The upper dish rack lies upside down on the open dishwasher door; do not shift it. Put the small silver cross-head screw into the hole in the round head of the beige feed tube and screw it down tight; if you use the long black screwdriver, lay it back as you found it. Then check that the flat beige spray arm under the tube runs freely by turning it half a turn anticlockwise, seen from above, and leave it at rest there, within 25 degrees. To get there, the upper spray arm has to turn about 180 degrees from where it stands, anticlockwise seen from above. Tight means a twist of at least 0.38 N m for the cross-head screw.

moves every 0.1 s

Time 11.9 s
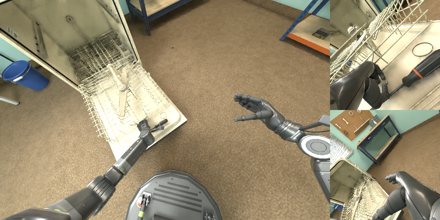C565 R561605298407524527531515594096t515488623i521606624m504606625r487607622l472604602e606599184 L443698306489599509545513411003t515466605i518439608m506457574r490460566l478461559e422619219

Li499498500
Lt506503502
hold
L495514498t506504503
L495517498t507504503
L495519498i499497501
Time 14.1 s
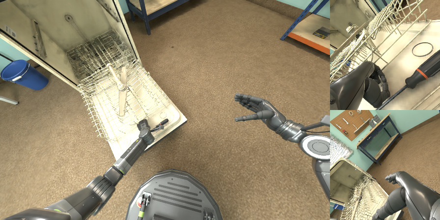C565 R561604297407524527531515594096t515488623i521606624m504606625r487607622l472604602e606598183 L443698306490599508544512411000t517463606i519448607m506457573r490460566l479461559e422618218

L500500499t501497499i501504499m500500497r500500497l501499497
Li500502500m500500497r500500497
Li500502500m500500497l500500498
Lt500497499i500502499m500500497r500500497l500500498
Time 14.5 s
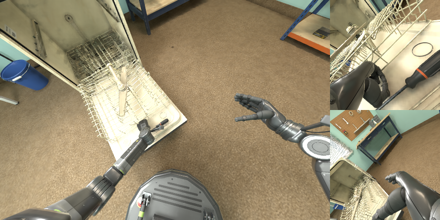C565 R561605297407524527531515594096t515488623i521606624m504606625r487607622l472604602e606598183 L444698306490599508544512411000t518462605i520450607m506456569r490460562l479460556e422618218

L500500499500500501500m500500497r500500497l500500498
L500500500500499503500i500503499m500500497l500499498
L500499500501498504500m500499498r499499498
L500499499501498505500m500499498l500499499
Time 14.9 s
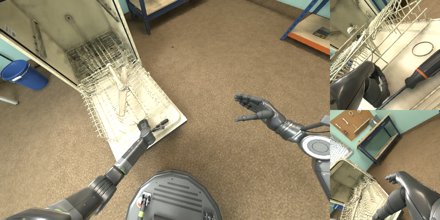C565 R561605297407524527531515594096t515488623i521606624m504606625r487607622l472604602e606598183 L443698306486599509545514412000t518462605i520451607m507456565r490459559l479459553e424619218

L500499499501499505500t500497499
L500499500501499505500r500499499
L500499500500499504500
L501499499500499504500t501496499r500499499
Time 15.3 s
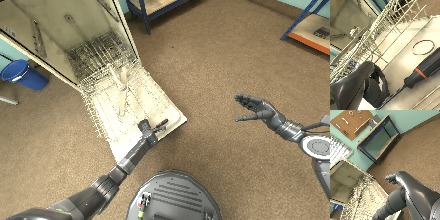C565 R561605297407524527531515594096t515488623i521606624m504606625r487607622l472604602e606598183 L443698305480597509545518413000t517462605i520451607m507455564r490458558l478459553e426619219

L500499500499499503500
L500499500499499503500e501499507
L499499500499499503500e498498509
L500499499499499503500e498498509
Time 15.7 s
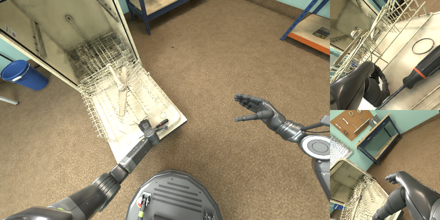C565 R561605297407524527531515594096t515488623i521606624m504606625r487607622l472604602e606599183 L443698305475596508546519413000t518461606i519450607m507455564r490458557l478459552e427619221

L500499499499499502500e500499507
L499500499499500503500e501500505
L498500498500500503500
L497500496501500503500
